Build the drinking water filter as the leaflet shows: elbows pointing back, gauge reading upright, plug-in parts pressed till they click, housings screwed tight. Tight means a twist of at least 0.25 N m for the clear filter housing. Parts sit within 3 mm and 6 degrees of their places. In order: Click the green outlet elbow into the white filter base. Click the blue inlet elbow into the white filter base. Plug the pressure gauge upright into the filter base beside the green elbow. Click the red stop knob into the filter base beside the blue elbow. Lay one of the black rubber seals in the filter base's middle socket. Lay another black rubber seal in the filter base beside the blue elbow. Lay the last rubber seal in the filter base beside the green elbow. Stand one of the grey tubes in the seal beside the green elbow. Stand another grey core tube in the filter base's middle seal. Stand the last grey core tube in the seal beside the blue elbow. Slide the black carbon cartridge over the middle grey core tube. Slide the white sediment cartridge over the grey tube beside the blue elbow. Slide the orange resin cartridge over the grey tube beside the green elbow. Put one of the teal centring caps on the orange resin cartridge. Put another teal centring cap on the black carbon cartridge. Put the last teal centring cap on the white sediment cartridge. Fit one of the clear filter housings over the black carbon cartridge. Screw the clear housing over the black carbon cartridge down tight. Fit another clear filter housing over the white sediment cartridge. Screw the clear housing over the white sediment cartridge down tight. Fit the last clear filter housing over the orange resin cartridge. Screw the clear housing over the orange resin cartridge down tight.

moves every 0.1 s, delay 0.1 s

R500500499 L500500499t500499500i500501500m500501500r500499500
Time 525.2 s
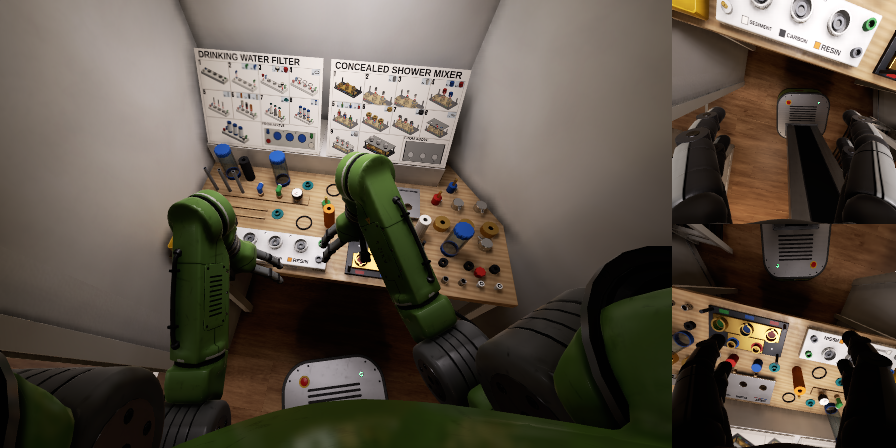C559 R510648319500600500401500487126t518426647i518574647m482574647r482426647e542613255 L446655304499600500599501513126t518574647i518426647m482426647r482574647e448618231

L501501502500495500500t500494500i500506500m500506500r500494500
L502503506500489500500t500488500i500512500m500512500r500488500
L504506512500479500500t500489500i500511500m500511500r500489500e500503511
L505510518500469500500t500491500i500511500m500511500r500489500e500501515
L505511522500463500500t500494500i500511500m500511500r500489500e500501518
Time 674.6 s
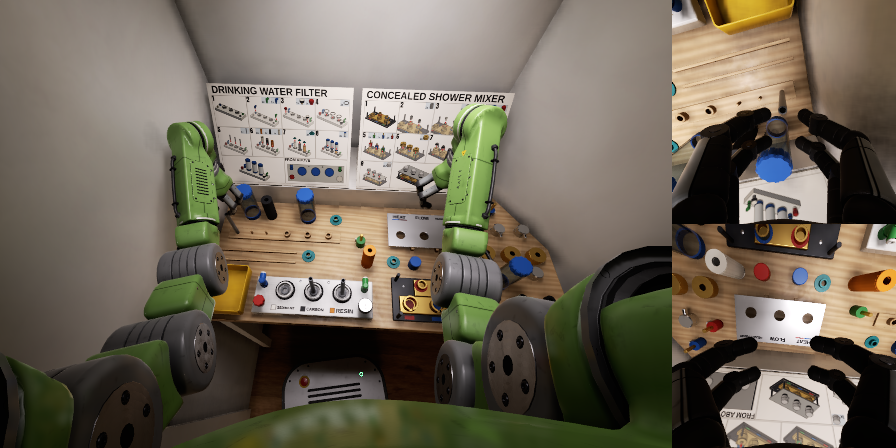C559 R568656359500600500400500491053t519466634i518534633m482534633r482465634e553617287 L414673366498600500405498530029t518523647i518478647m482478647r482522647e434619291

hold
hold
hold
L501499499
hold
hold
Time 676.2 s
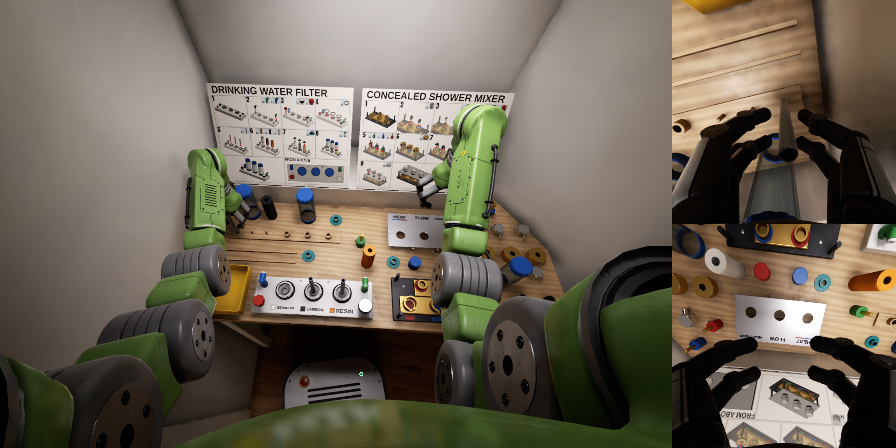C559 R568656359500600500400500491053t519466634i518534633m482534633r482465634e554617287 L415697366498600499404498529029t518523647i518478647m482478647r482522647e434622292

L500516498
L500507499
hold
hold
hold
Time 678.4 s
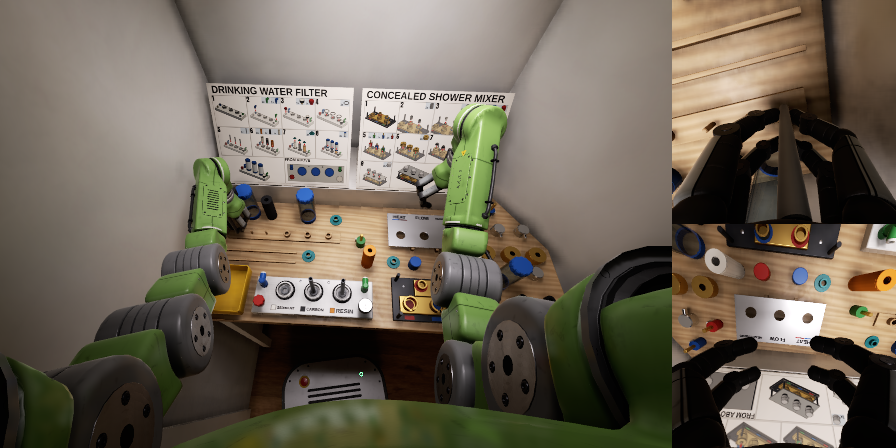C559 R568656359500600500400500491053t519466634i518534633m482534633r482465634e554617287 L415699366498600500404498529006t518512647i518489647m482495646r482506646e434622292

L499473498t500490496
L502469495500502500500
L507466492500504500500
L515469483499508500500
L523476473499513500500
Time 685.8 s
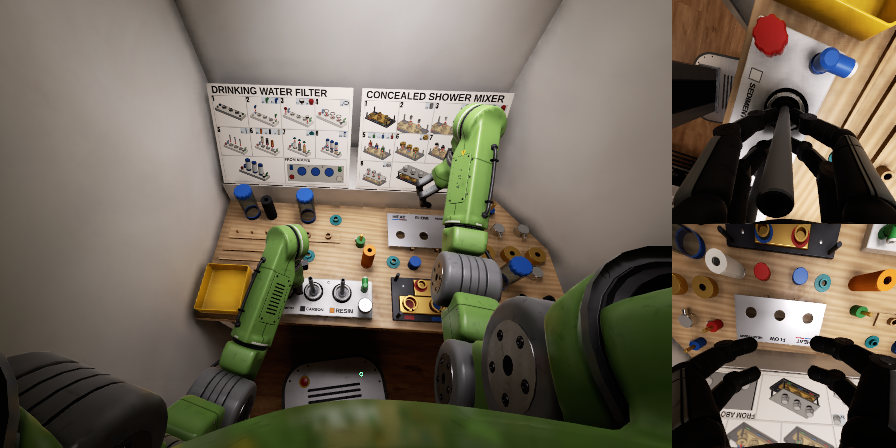C559 R568656359500600500400500491053t519466634i518534633m482534633r482465634e553617287 L464696312489599494470502595006t518511647i518489647m482495646r482506646e449640241

hold
L500502499
L500504500
L500505500
L499505499
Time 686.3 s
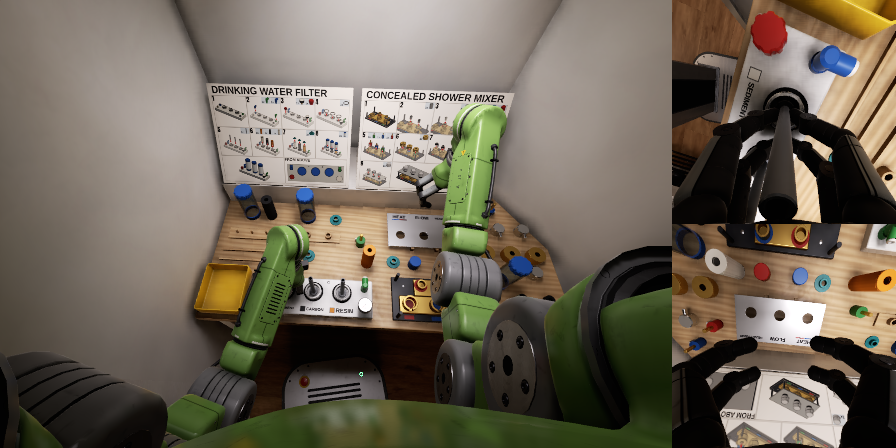C559 R568656359500600500400500491053t519466634i518534633m482534633r482465634e553617287 L465697312489599495469502595006t519511646i518489647m482495646r482506646e449640241

hold
L500504498
hold
hold
hold
L499502498t500493498i500511496m500508496r500492497
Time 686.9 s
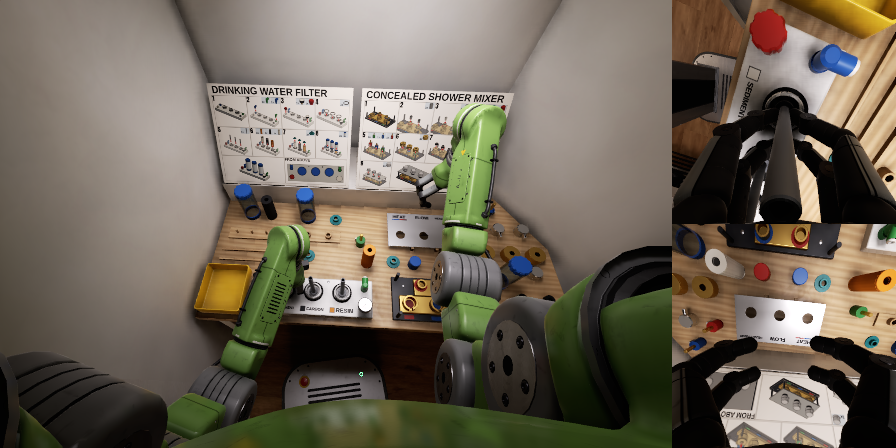C559 R568656359500600500400500491053t519466634i518534633m482534633r482465634e553617288 L465698312489599495469502595006t519511646i518489646m482495646r482506646e449640242

L499501498t500495498i500509497m500506497r500494498
L499498499t500496498i500507497m500505498r500496498
L499495499t500496498i500506498m500504498r500496498
L499493499t500496499i500506498m500503499r500497499
L499492499t500497499i500505498m500502499r500498499
Li500505498
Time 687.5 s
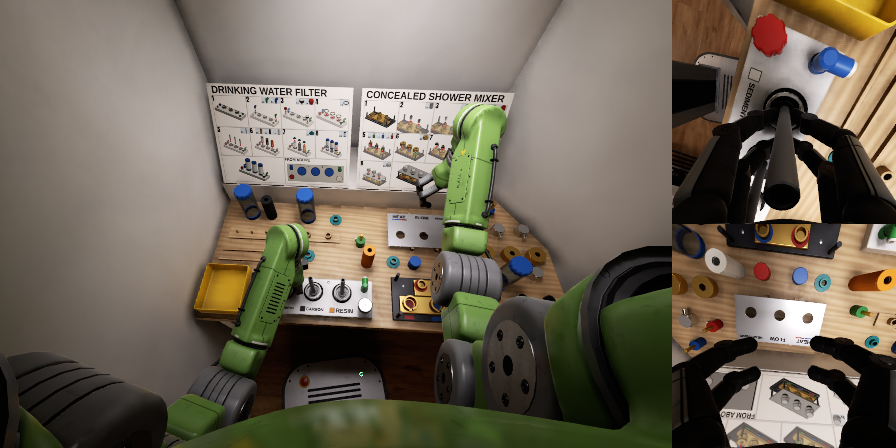C559 R568656359500600500400500491053t519466634i518534633m482534633r482465634e553617287 L464696312489599494469502595008t519512647i518488647m482494646r482507646e449639241

hold
L500498499m500502499
hold
Lr500498500
Lt500497499i500504499
Lt500498499i500503499m500501500r500499500
Lt500499500i500501500
Lt500501500i500499500m500499500r500500499
Lt500501500m500499500r500501500
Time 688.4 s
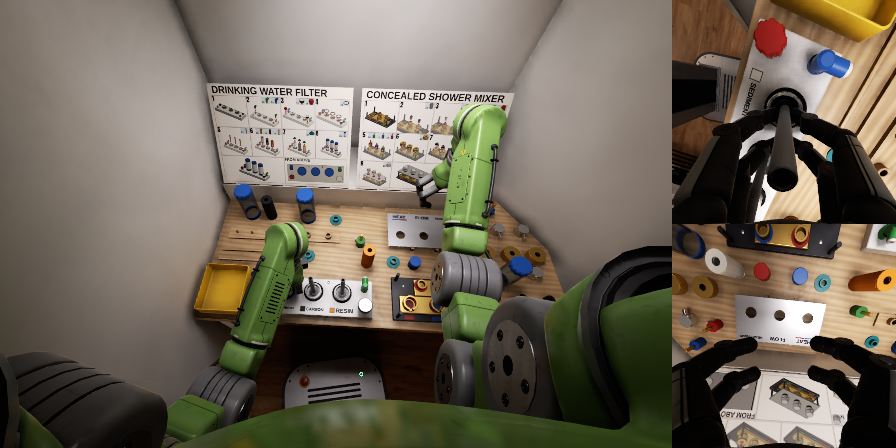C559 R568656359500600500400500491053t519466634i518534633m482534633r482465634e553617287 L464695312490599495470502595011t519514647i518487648m482493647r482508646e449639241

Lt500502500i500498500m500498500r500502500
Lt500503500i500497500m500497500r500503500
Lt500505500i500495500m500492500r500508500
Lt500510499i500490499m500486500r500513500
Lt500513499i500487499m500483500r500516500
Lt500509499i500490499m500487500r500513500
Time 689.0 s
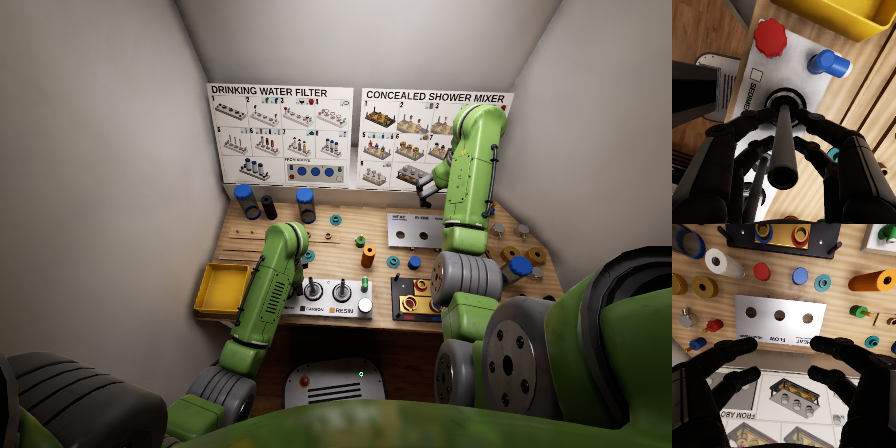C559 R568656359500600500400500491053t519466634i518534633m482534633r482465634e553617287 L464695312489599494470502595031t519525647i518477647m482480647r482520646e449639241

Lt500504500m500492500
Li500498500
L499498499
L499492499
L500483499
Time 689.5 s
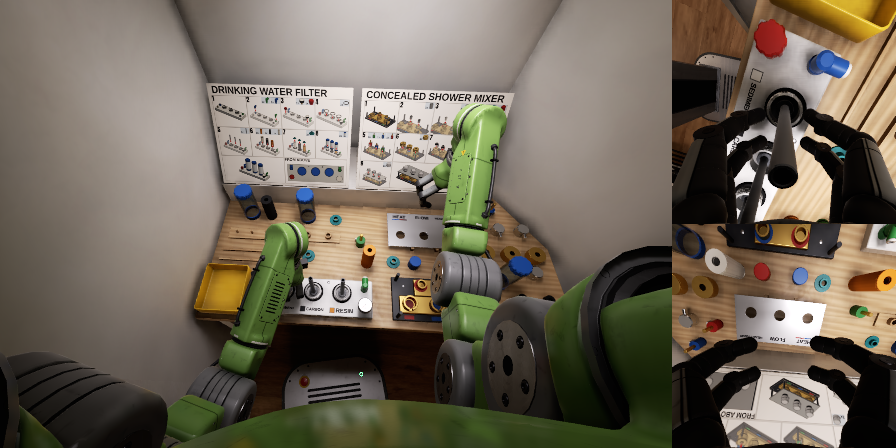C559 R568656359500600500400500491053t519466634i518534633m482534633r482465634e553617287 L464693312489599495469502595041t519529647i518472646m482472647r482528646e449639241

L500470500
L499459500500499500500
L499450503500496500500
L498447506499493500500
L496450510499489500500
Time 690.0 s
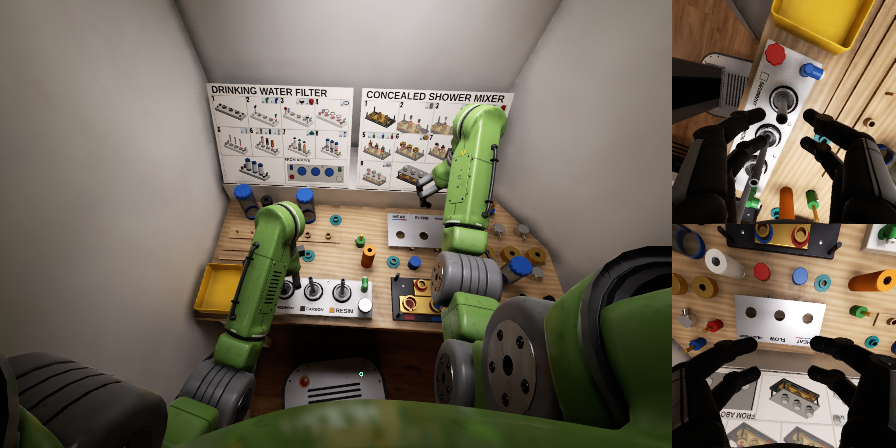C559 R568656359500600500400500491053t519466634i518534633m482534633r482465634e553617287 L464672314490599495464502593041t519529647i518472646m482472647r482528646e450630245

L495456513500485499500
L494468515500482499500
L494480515500481500500
Re500501501 L494490515500481500500e501483515
L494496515501481499500e500489514
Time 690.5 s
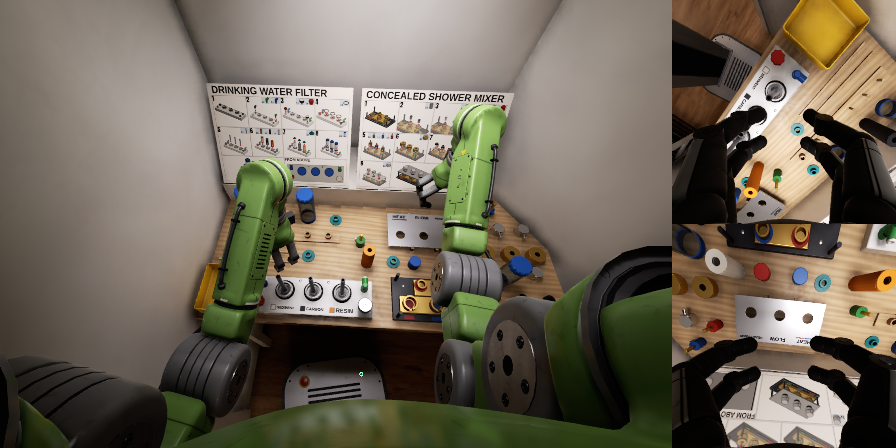C559 R568656359500600500400500491053t519466634i518534633m482534633r482465634e553618287 L461657321493599492437502578041t519529647i518472646m482472647r482528646e451615253

L493500516501481499500e500495514
L493503515501481500500e500498514
L493503515502482500500e500500514
L494503515502482500500e499500514
L494504516502481500500e499499514
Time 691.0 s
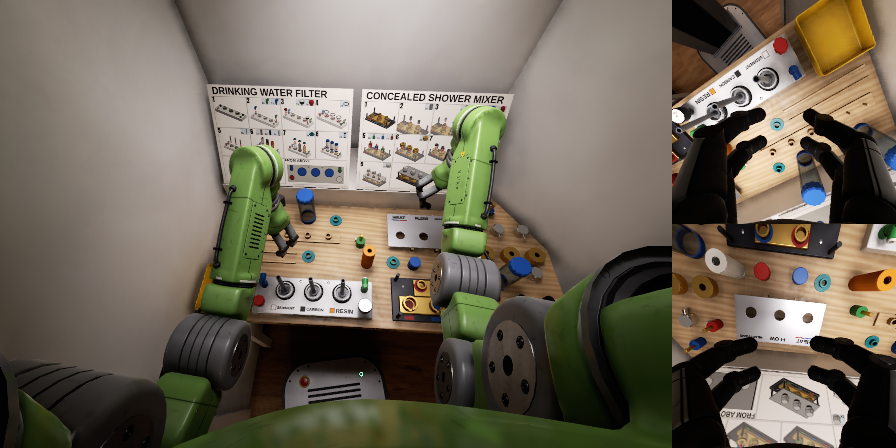C559 R568657359500600500400500491053t519466634i518534633m482534633r482465634e553618287 L458659330497600491414502552041t519529647i518472646m482472647r482528646e451614260

L493504516501481500500e499498514
L493504515501481499500e498500514
L494503515502481499500
L494504515502481500500
L494504515502481500500
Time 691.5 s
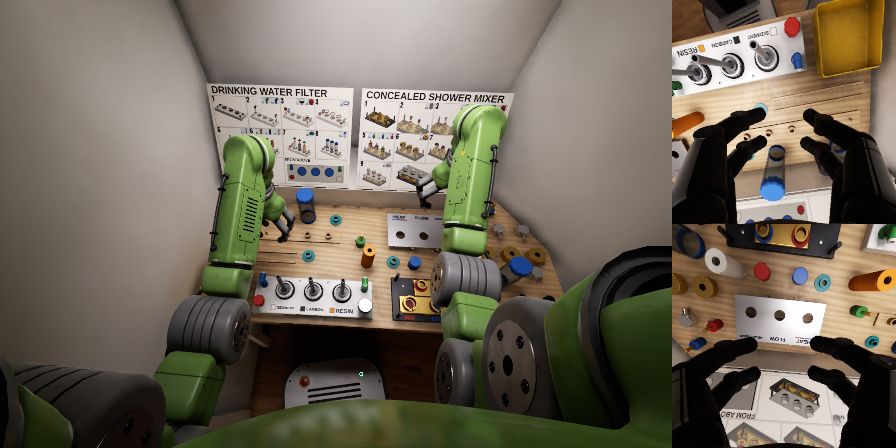C559 R568656359500600500400500491053t519466634i518534633m482534633r482465634e553618287 L455661339500600492402502519041t519529647i518472646m482472647r482528646e450614268

L494504515501481500500
L493503515501482500500
L493503515502482501500
L494503516502481501500
L494504516502481500500
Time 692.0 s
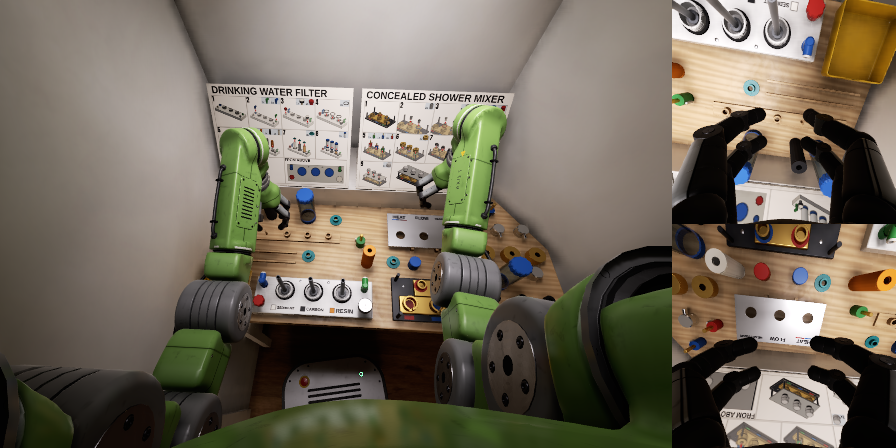C559 R568656359500600500400500491053t519466634i518534633m482534633r482465634e553618287 L452663348502600494401501484041t519529647i518472646m482472647r482528646e449616276

L493504516502481500500
L493503515501481500500
L494502515501481500500
L494503515502481501500
L494504514502482501500
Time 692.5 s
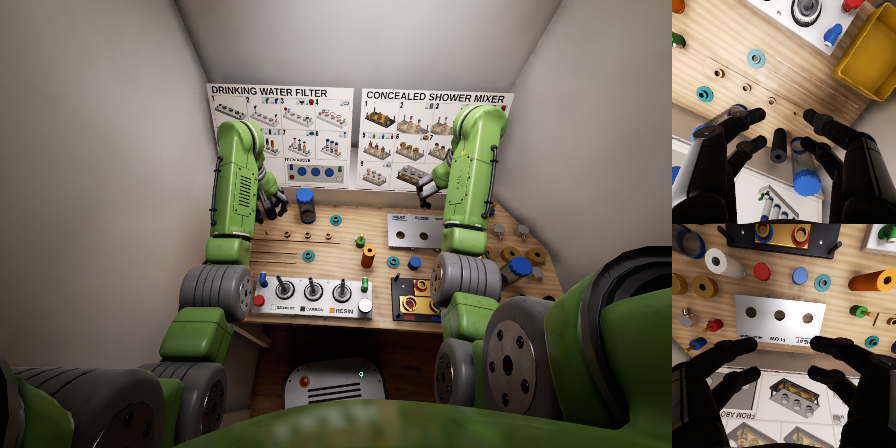C559 R568656359500600500400500491053t519466634i518534633m482534633r482465634e553618287 L449666356503600497413501451041t519529647i518472646m482472647r482528646e448617283

L494504515501482501500
L494504515501481500500
L494503515501481500500
L494503515502481501500
L494503515502481501500
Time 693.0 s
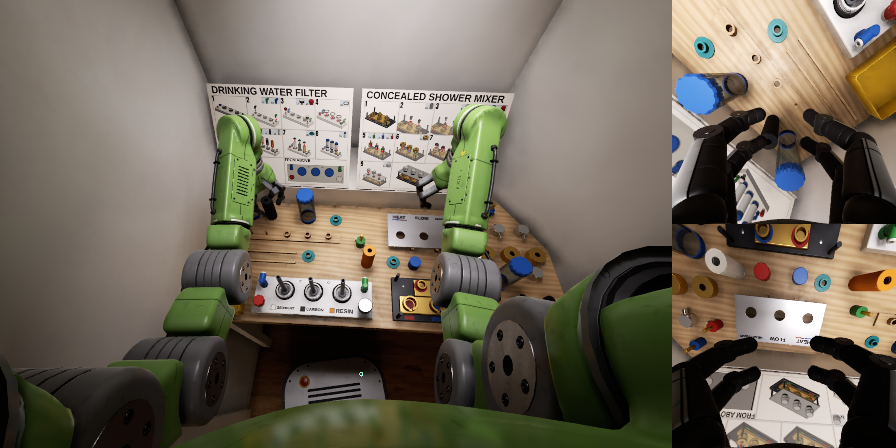C559 R568656359500600500400500491053t519466634i518534633m482534633r482465634e553618287 L445668365502600499435500424041t519529647i518472646m482472647r482528646e446617290

L494503515501481501500
L493503515501481501500
L494504515501482501500
L494505515501482501500
L494506515501481501500
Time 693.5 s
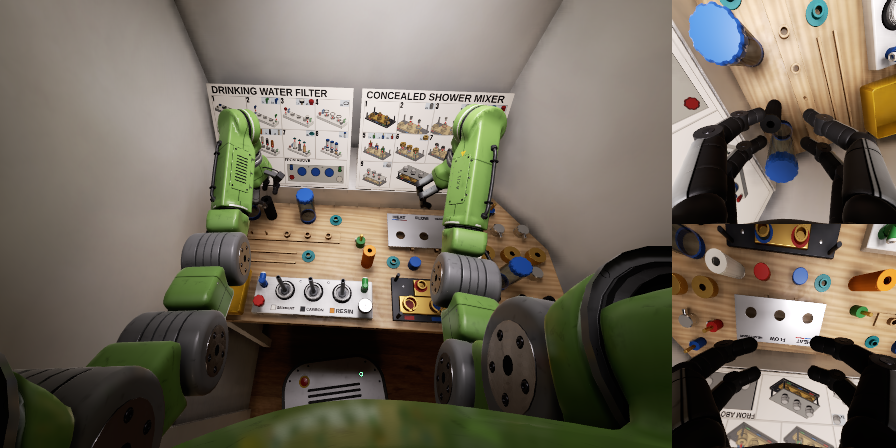C559 R568656359500600500400500491053t519466634i518534633m482534633r482465634e553618287 L442671374500600499465500406041t519529647i518472646m482472647r482528646e445613297

L494511515501482501500
L495516513501484500500
L496517507501490500500
L498515502501496500500
L499509499501499500500
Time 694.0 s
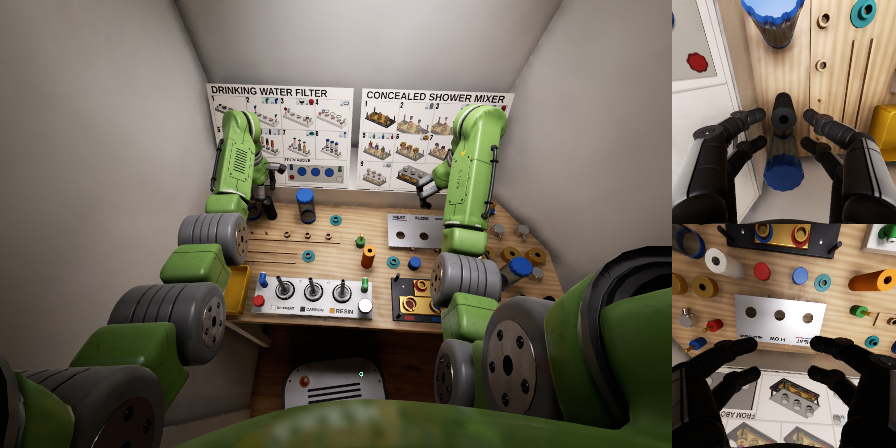C559 R568656359500600500400500491053t519466634i518534633m482534633r482465634e553618286 L440679379500600499487499401041t519529647i518472646m482472647r482528646e444610303

hold
hold
hold
hold
L499507498
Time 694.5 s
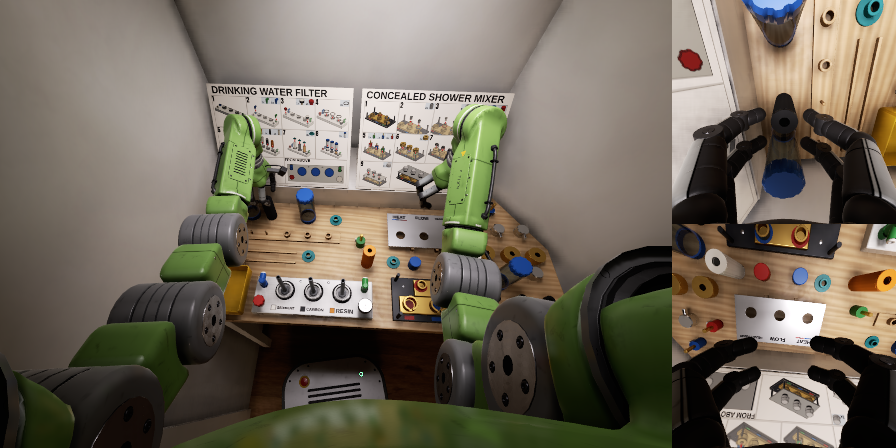C559 R568656359500600500400500491053t519466634i518534633m482534633r482465634e553618287 L440679380500600500487500401041t519529647i518472646m482472647r482528646e444610303

L499515497501500500500
L499519497
L499517498
L499510498
hold
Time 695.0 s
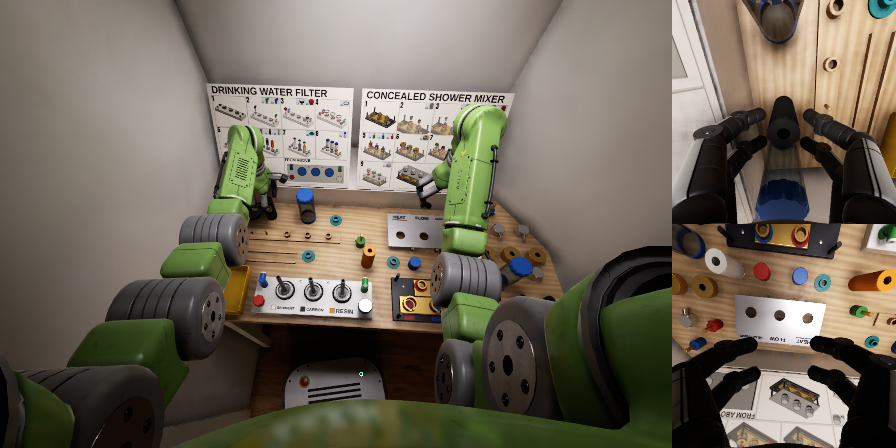C559 R568656359500600500400500491053t519466634i518534633m482534633r482465634e553618287 L440688379500600500487500401041t519529647i518472646m482472647r482528646e444611303

hold
hold
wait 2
Lt500497500i500503500m500503500r500498500
Lt500492500i500508500m500508500r500492500
Lt500488500i500512500m500512500r500489500
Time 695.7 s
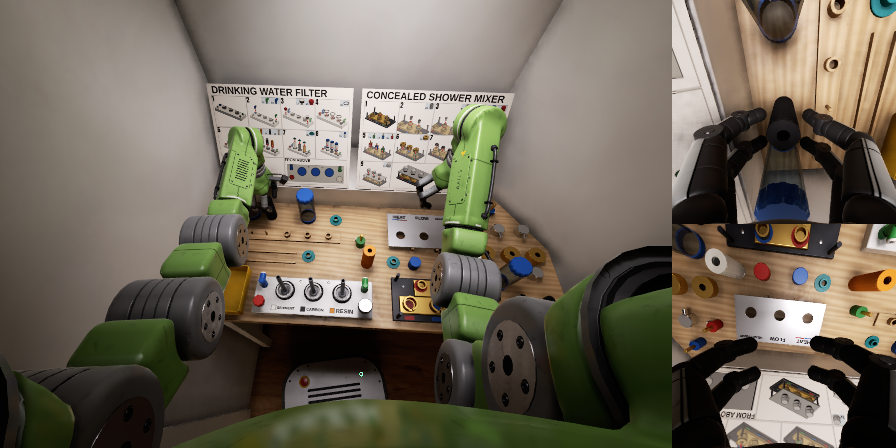C559 R568656359500600500400500491053t519466634i518534633m482534633r482465634e553618287 L440688379500600501487501401034t519525647i518475647m482475647r482526646e444611303

Lt500488500i500512500m500512500r500489500
Lt500489500i500512500m500511500r500489500
Lt500499500i500505500m500501500r500496500
Lt500498499i500503499m500503499
Lt500494497i500508496m500509496r500494497
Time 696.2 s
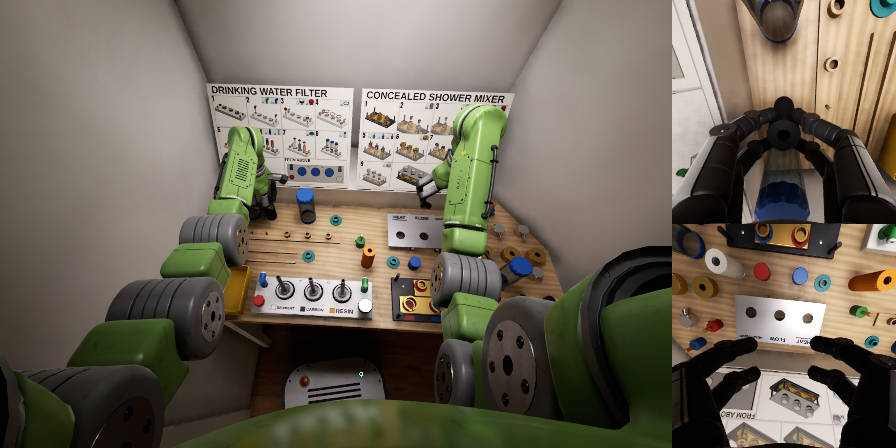C559 R568656359500600500400500491053t519466634i518534633m482534633r482465634e553618287 L440688379500600501487501401016t519516647i518484648m482483647r482516647e444611303

Lt500490496i500512494m500514494r500489495
Lt500489496i500514494m500515494r500487495
Li500513495
Lt499490496m500513495
hold
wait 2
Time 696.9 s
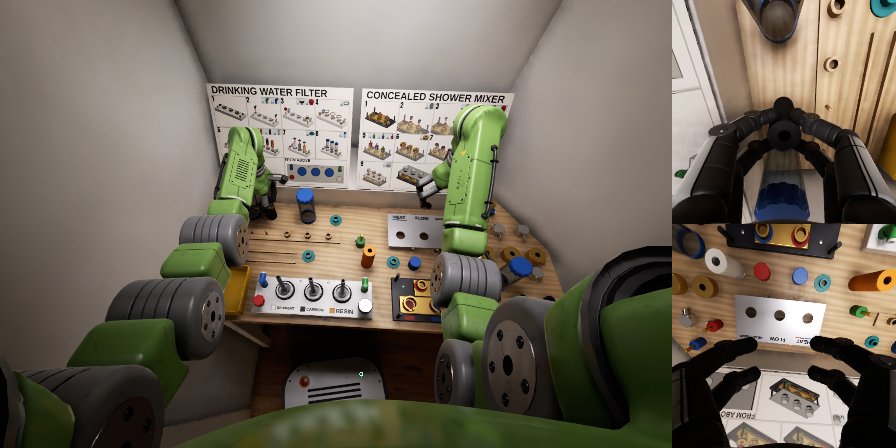C559 R568656359500600500400500491053t519466634i518534633m482534633r482465634e553618287 L440688379500600501487501401012t519514647i518486646m482485646r482515646e444611303

hold
L499491498
L499483498
L499471498
L500460497
L503451496500502500500
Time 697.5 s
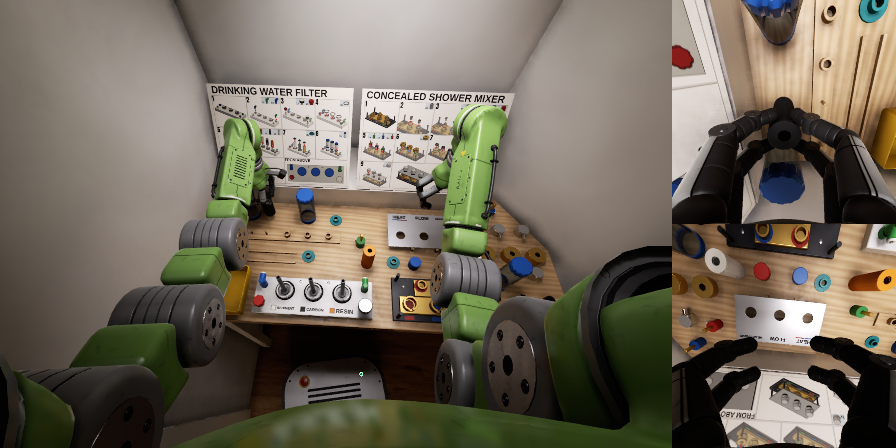C559 R568656359500600500400500491053t519466634i518534633m482534633r482465634e553618286 L440677379500600501487501401012t519514647i518486646m482485646r482515646e444612301

L508449495499504500500
L517453491499508500500
L527459488499513500500
L534469485499517500500
L538477484499518500500
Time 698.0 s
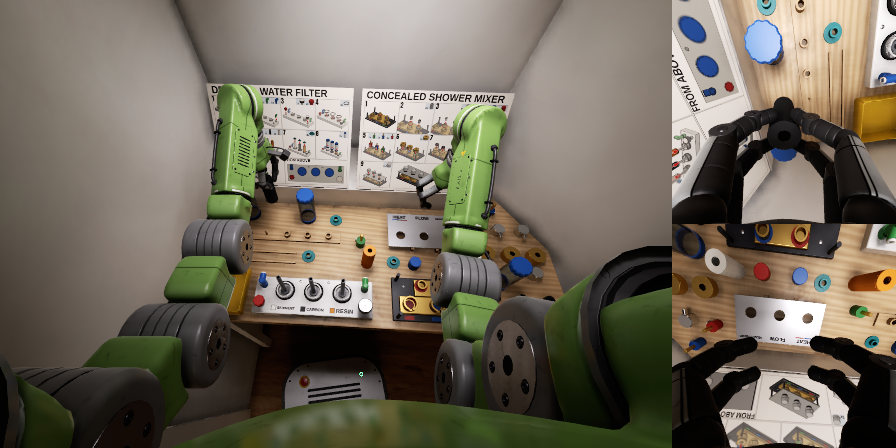C559 R568656359500600500400500491053t519466634i518534633m482534633r482465634e553618287 L450654375500600502470502405012t519514647i518486646m482485646r482515646e449609299

L539485482499518500500
L539489482499519500500
L539491482499519500500
L538491482499518500500
L537491482499518500500
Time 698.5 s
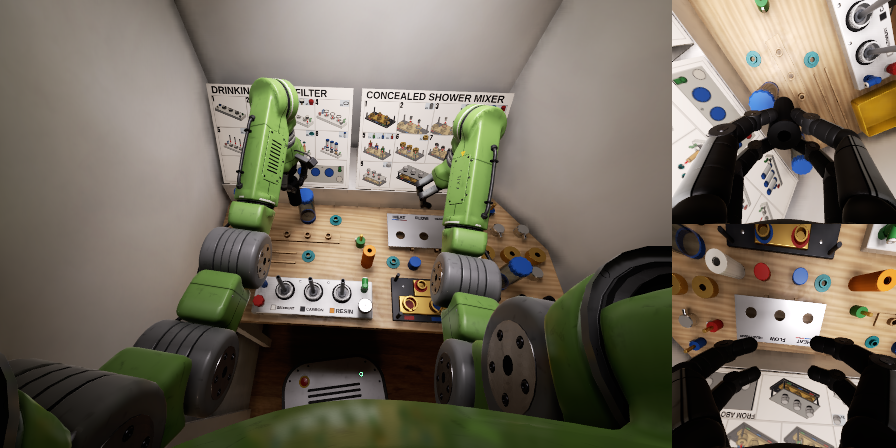C559 R568656359500600500400500491053t519466634i518534633m482534633r482465634e553618287 L471648366500600502440501420012t519514646i518486646m482485646r482515646e458608293

L537492482499518500500
L537491482499518500500
L537491482500518499500
L534491484500517499500
L530492486500515500500
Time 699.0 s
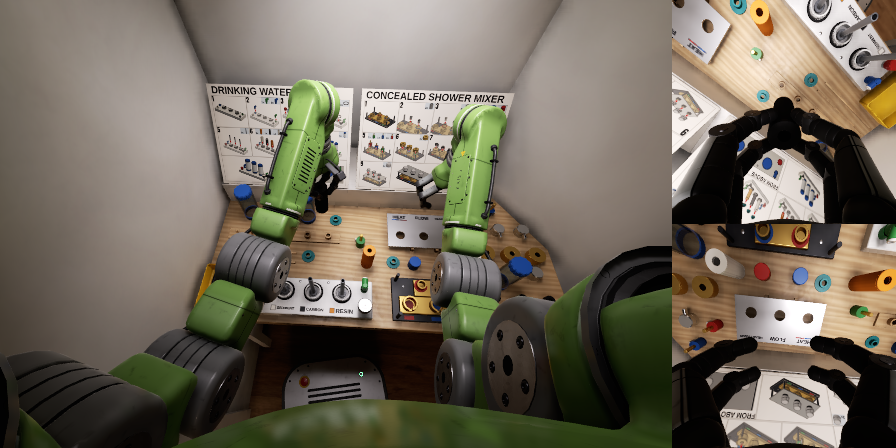C559 R568656359500600500400500491053t519466634i518534633m482534633r482465634e553618287 L490644358500600501417501444012t519514646i518486646m482485646r482515646e466606288

L521494489499511500500
L513496493500507500500
L505498496
L501498498500501499500
hold
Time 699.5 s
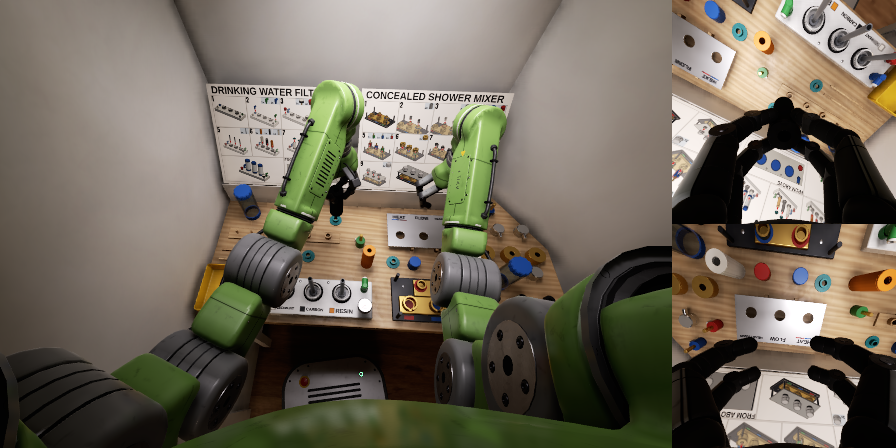C559 R568656359500600500400500491053t519466634i518534633m482534633r482465634e553618287 L497643355500600501411501454012t519514646i518486646m482485646r482515646e469604287

hold
hold
hold
Li501512496m501512496r501488495 B497500502
B486500508
B471501517
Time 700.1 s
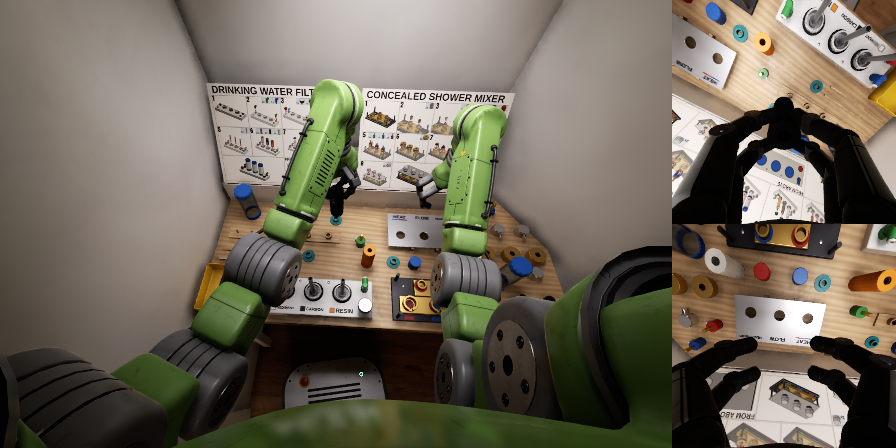C560 R568657358500600499400500491053t519466634i518534633m482534633r482465634e553618285 L497643355501600500411501454012t519514646i518486646m482485646r482515646e469604285

R499497494 B457501525
Li501512495m501513495r501489495 B447501531
L498496491 B441501535
B440501535
Li501512495m501513495r501489496 B444501532
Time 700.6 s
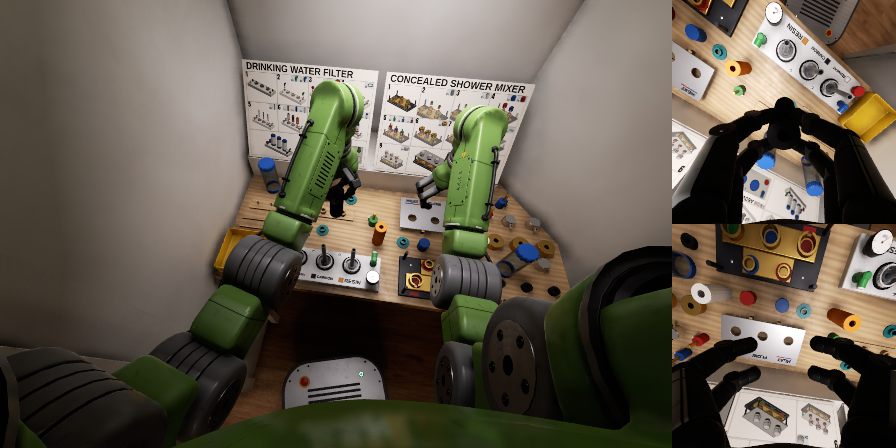C559 R569656359500600500400500491053t519466634i518534633m482534633r482465634e554618288 L498642355501600501411501454012t519514646i518486646m482485646r482515645e470604288

B454501527
B467500520
B482500511
Li501512495m501513495r501488495
Li501512495m501513495r501488495
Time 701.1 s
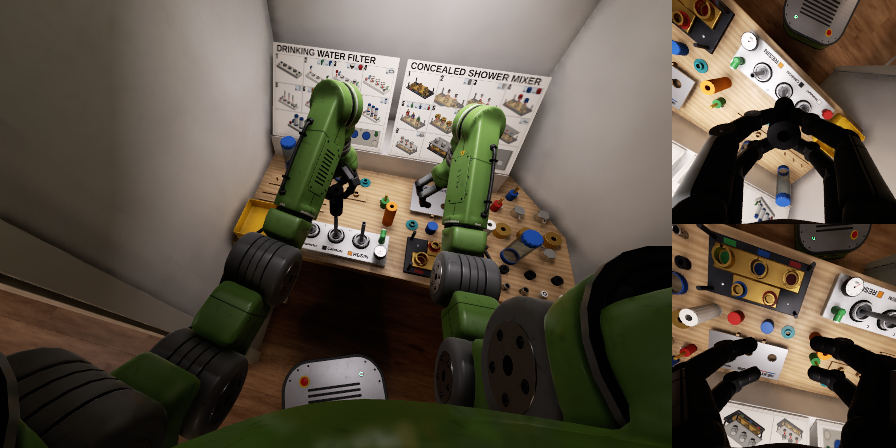C559 R568656360500600500400500491053t519466634i518534633m482534633r482465634e553618289 L497642356501600501411501454012t519514646i518486646m482485646r482515646e469604290

Li501512495m501513495r501489495
Li501512495m501513495r501489496
Li501512495m501513495r501489496
Li501512495m501513495r501489496
Li501512495m501513495r501489496
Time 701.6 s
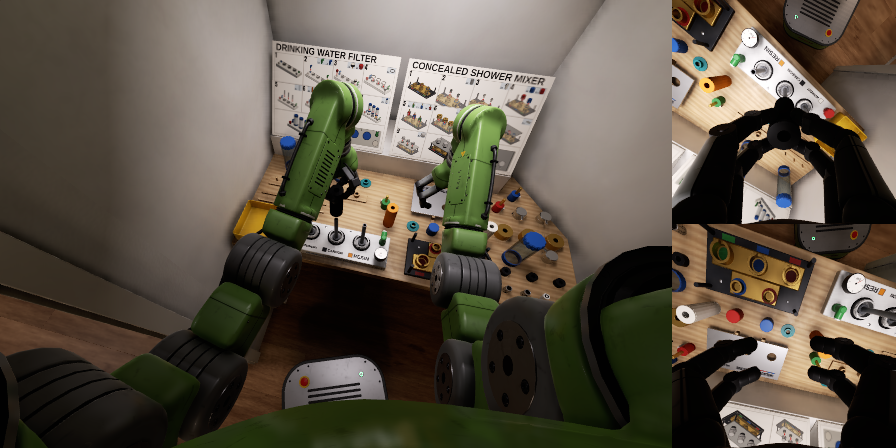C559 R568656359500600500400500491053t519466634i518534633m482534633r482465634e553618286 L497642355501600501411501454012t519514646i518486646m482485646r482515646e469604287

Li501512495m501513495r501489496
Li501512495m501513495r501489496
Li502512495m502513495r502488495
L499500499i502512495m502513495r502488495
L498504498i502512495m502513495r502489496
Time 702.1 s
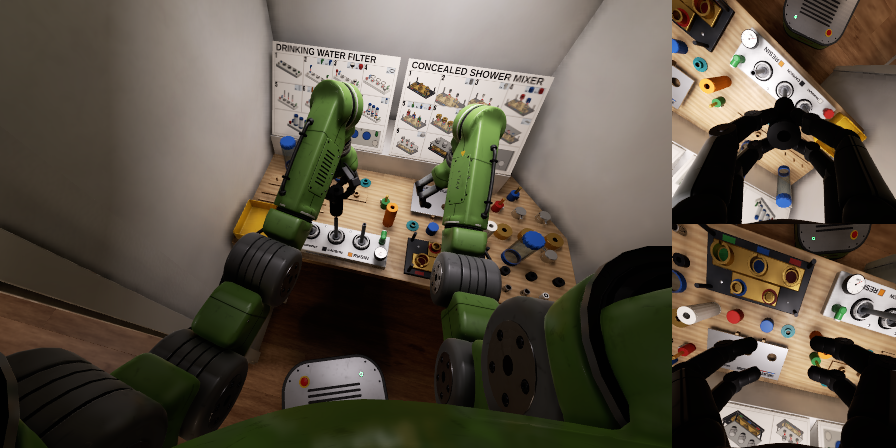C559 R568656359500600499400500491053t519466634i518534633m482534633r482465634e553618286 L497643355501600501411501454012t519514646i518486646m482485646r482515646e469604287

L497510497i502512495m502513495r502489496e498504500
L498514497i502512495m502513495r502489496e498505499
L499514498i502512495m502513495r502489496
L500509499i502512495m502513495r502489496
Li502512495m502513495r502489496
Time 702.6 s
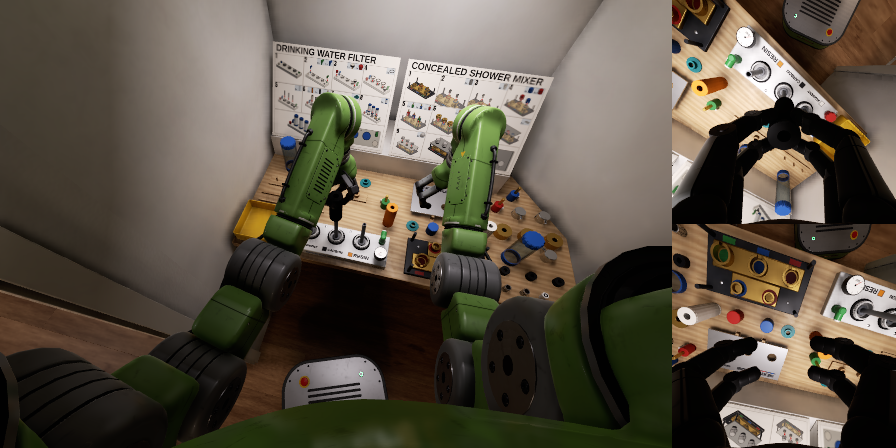C559 R568656359500600500400500491053t519466634i518534633m482534633r482465634e553618287 L497649355500600501411501454012t519514646i518486646m482485646r482515646e469608287

L499499499i502512495m502513495r502489496
Li502512495m502513495r502489496
Li502512495m502513495r502489496
Li502512495m502513495r502489496
Li502512495m502513495r502489496
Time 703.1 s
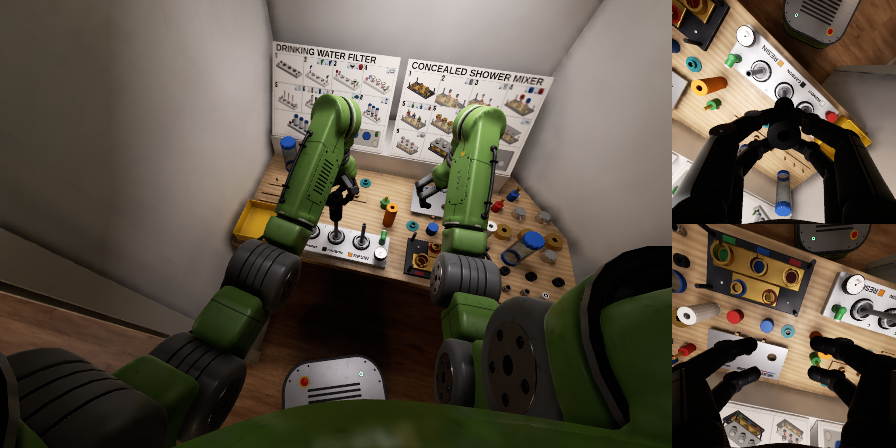C559 R568656359500600500400500491053t519466634i518534633m482534633r482465634e553618287 L497649355501600501411501454012t519514646i518486646m482485646r482515646e469608286

Li502512495m502513495r502489496
Li502512495m502513495r502489496
Lt498490496i502512495m502513495r502489496
Li502512495m502513495r502489496
L498500498i502512495m502513495r502489496
Li502512495m502513495r502489496
L499499499i502512495m502513495r502489496
Li502512495m502513495r502489496
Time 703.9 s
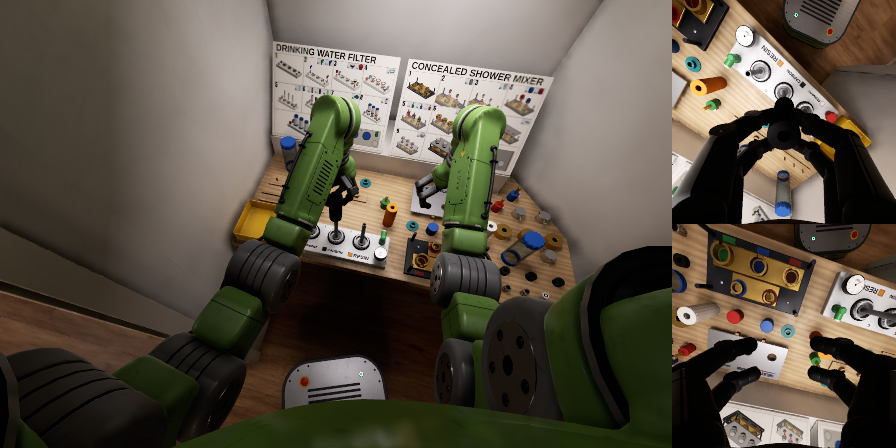C559 R568657359500600500400500491053t519466634i518534633m482534633r482465634e553618287 L497649355501600501411501454012t519514646i518486646m482485646r482515646e468608286

Li502512495m502513495r502489496
L499500498i502512495m502513495r502489496
L499501497i502512495m502513495r502489496
L500503497i502512495m502513495r502489496
L499505498i502512495m502513495r502489496
L499505499i502512495m502513495r502489496
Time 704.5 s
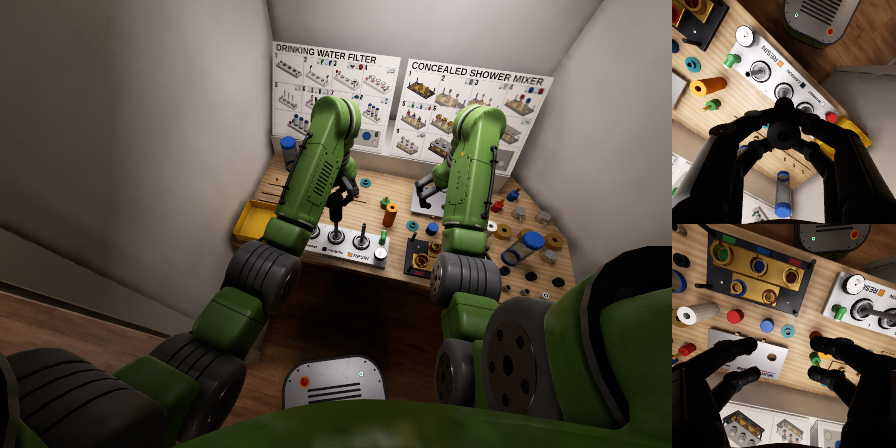C559 R568657359500600500400500491053t519466634i518534633m482534633r482465634e553618287 L497651355501600501411501454012t519514646i518486646m482485646r482515646e468609286

L499504499i502512495m502513495r502489496
L499503499i502512495m502513495r502489496
Li502512495m502513495r502489496
Li502512495m502513495r502489496
Li502512495m502513495r502489496
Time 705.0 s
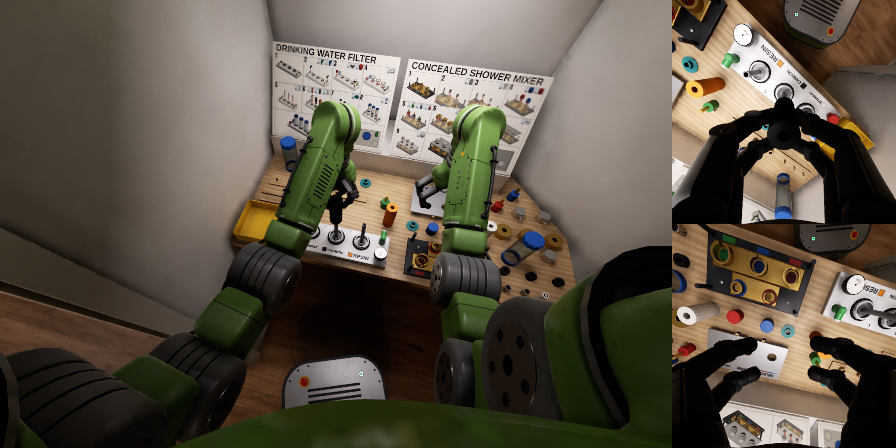C559 R568657359500600500400500491053t519466634i518534633m482534633r482465634e553618287 L497653355501600501411501454012t519514646i518486646m482485646r482515646e468610286

Li502512495m502513495r502489496
Li502512495m502513495r502489496
Li502512495m502513495r502489496
Li502512495m502513495r502489496
Li502512495m502513495r502489496
L499503498t499490496i502512495m502513495r502489496
L499511498i502512495m502513495r502489496
L499521499i502512495m502513495r502489496
L499529499i502512495m502513495r502489496
L499534499i502512495m502513495r502489496
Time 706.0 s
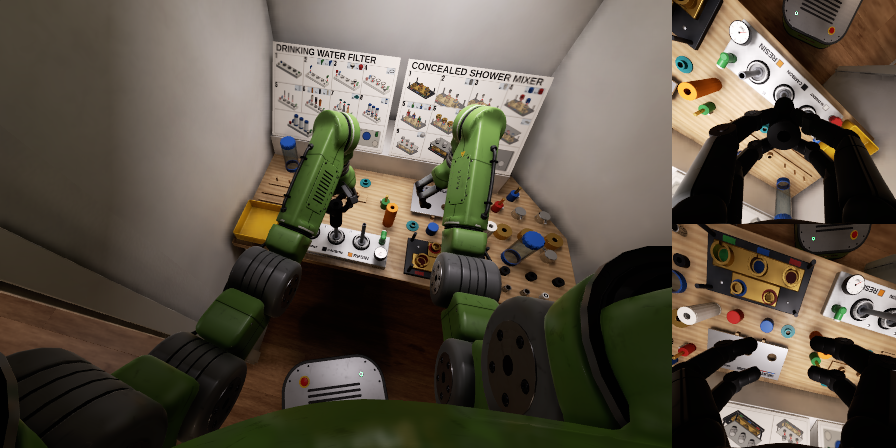C559 R568657359500600500400500491053t519466634i518534633m482534633r482465634e553618287 L497661355500600500411501454012t519514646i518486646m482485646r482515646e468614285

L499537500i502512495m502513495r502489496
L499534500i502512495m502513495r502489496
L499527499i502512495m502513495r502489496
L499518498i502512495m502513495r502489496
L499512498i502512495m502513495r502489496
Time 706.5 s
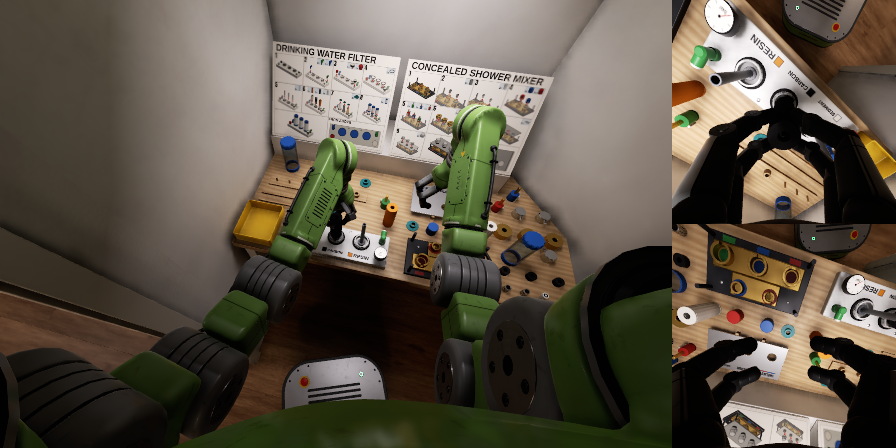C559 R568657359500600500400500491053t519466634i518534633m482534633r482465634e553618287 L497677355500600500411501454012t519514646i518486646m482485646r482515646e468620284

L499507499i502512495m502513495r502489496
L499503499i502512495m502513495r502489496
Li502512495m502513495r502489496
Li502512495m502513495r502489496
Li502512495m502513495r502489496
Li502512495m502513495r502489496
Li502512495m502513495r502489496
Rt500498501i500501502m500502502r500499501 Li502512495m502513495r502489496
Rt500490508i500510508m500511509r500490508 Li502512495m502513495r502489496
Rt500478512i500524513m500525513r500476513 Li502512495m502513495r502489496
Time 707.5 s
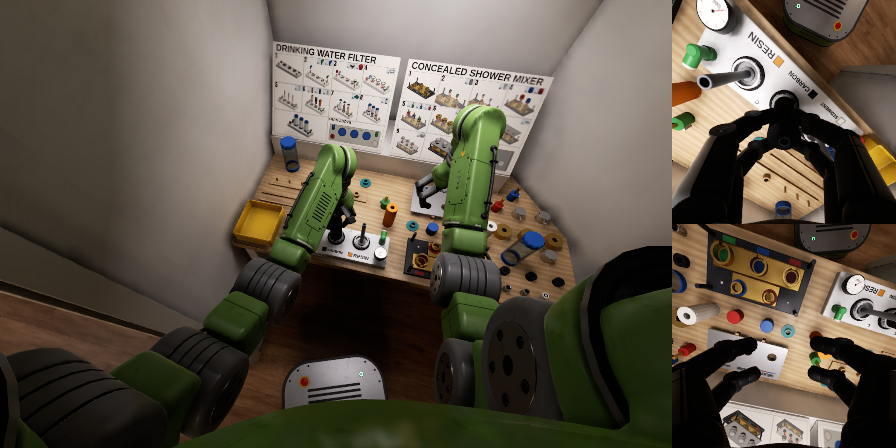C559 R568657359500600500400500491056t519464635i518536635m482536635r482464635e553618287 L497679355501600501411501454012t519514646i518486646m482485646r482515646e467621284

Rt500470511i500531511m500531511r500469511 Li502512495m502513495r502489496
Rt500476505i500526504m500526504r500474504 Li502512495m502513495r502489496
Rt500485501i500516500m500515500r500485500 Li502512495m502513495r502489496
Rt500492499 Li502512495m502513495r502489496
Ri500502500 Li502512495m502513495r502489496
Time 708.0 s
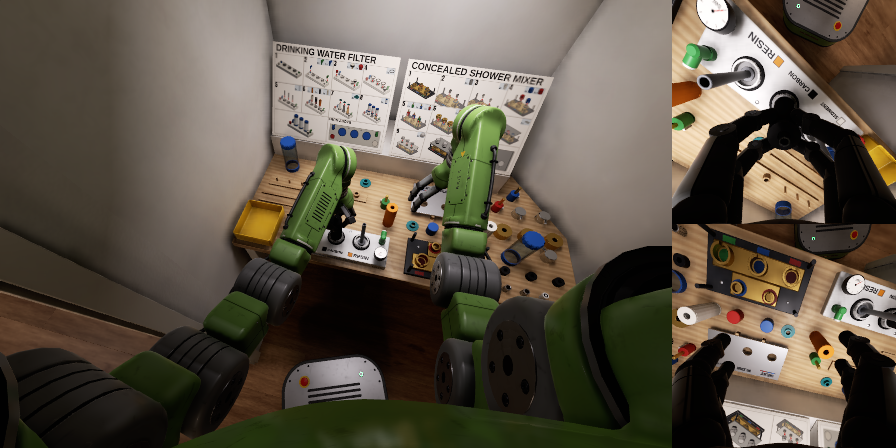C559 R568657359500600500400500491126t519429647i518573646m482573646r482427647e553618287 L497679355501600501411501454012t519514646i518486646m482485646r482515646e467621284

Li502512495m502513495r502489496
Li502512495m502513495r502489496
Rt500508500i500494500m500494500r500506500 Lt499495498i501506498m501507498r501494498
Rt500513500i500489500m500488500r500512500 Lt500500501i500501500m500501500r500499500
Rt500511500i500488500m500488500r500512500 Lt500501500i500499500m500499500r500501500
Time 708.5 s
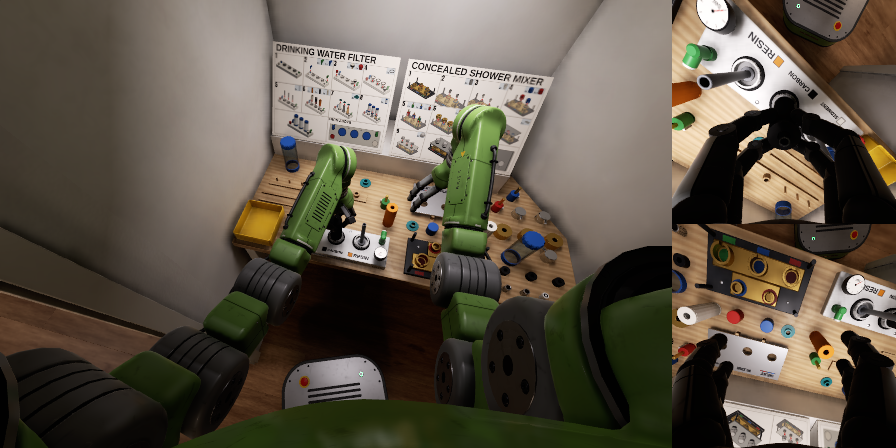C559 R568657359500600500400500491118t519434647i518568647m482567647r482433647e553618287 L497679355501600501411501454014t519515647i518485646m482485647r482515646e467621284

Rt500508500i500489500m500489500r500511500 Lt500501500i500499500m500498500r500502500
Rt500505500i500489500m500488500r500511500 Lt500502499i500498499
Rt500505500i500489500m500488500r500511500 Lt500503500i500497500m500497500r500503500
Rt500505500i500489500m500488500r500511500 Lt500510500i500490500m500491500r500510500
Rt500507500i500489500m500488500r500511500 Lt500511500i500486500m500489500r500514500
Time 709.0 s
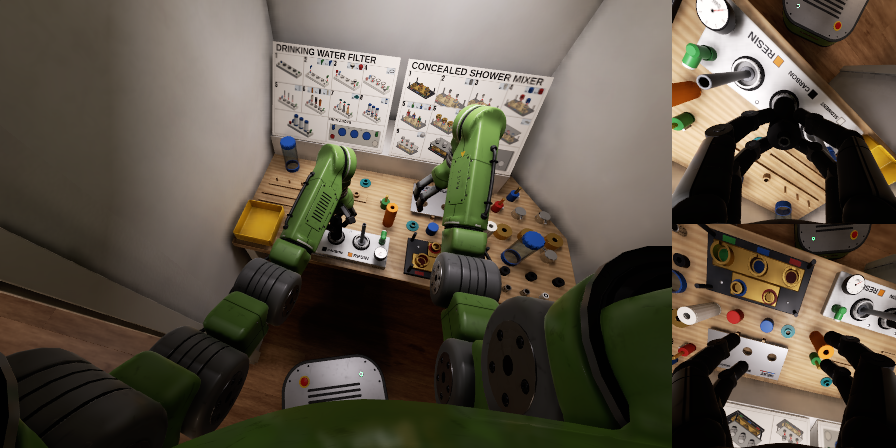C559 R568657359500600500400500491089t519445647i518550647m482549647r482450647e553618287 L497679355501600501411501454024t519520647i518480646m482480647r482520646e467621284

Rt500508500i500488500m500488500r500511500 Li500491500r500509500
Rt500508500i500488500m500488500r500512500 Lm500496500r500503501
Rt500509500i500488500m500488500r500512500
Rt500509500i500489500m500494500r500511500 Lr500499500
Rt500509500i500495500m500495500r500505500
